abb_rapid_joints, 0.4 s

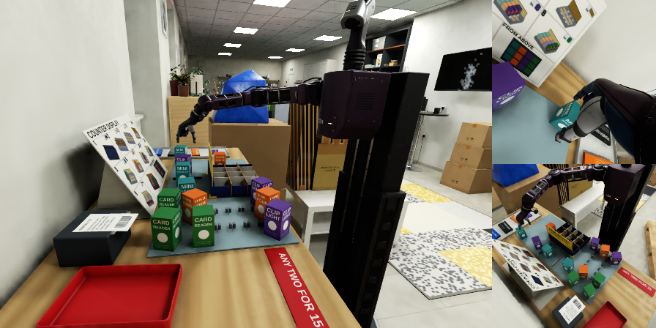R joints 80 54 -87 67 65 -51 30, 627 -379 136, -1 -6 -100, 99 -16 0, 45, tips 13 0 105, 13 78 106, 5 37 62, -8 34 55, -18 33 50. Torso joints 754. Base. Camera 583 772 386, -21 -93 -30, -98 21 4
MoveAbsJ [79.8,53.9,-87.1,67.2,65.4,-51.0,30.2], vmax, fine, tool0;
g_MoveTo 44.6;
Set_thumb [12.6,0.3,105.4];
Set_index [12.8,78.4,106.3];
Set_middle [5.1,36.5,62.0];
Set_ring [-8.1,33.7,55.5];
Set_little [-18.1,32.7,50.1];
Set_torso [753.9];
Set_base [0.0,0.0,0.0];

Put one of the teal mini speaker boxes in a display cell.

MoveAbsJ [81.5,44.5,-94.3,52.6,55.6,-51.6,28.6], vmax, fine, tool0;
g_MoveTo 39.9;
Set_thumb [12.6,4.7,105.7];
Set_index [12.9,73.9,106.7];
Set_middle [5.2,36.6,61.2];
Set_ring [-8.1,33.7,54.8];
Set_little [-18.0,32.8,49.4];
Set_base [-0.1,0.2,0.0];
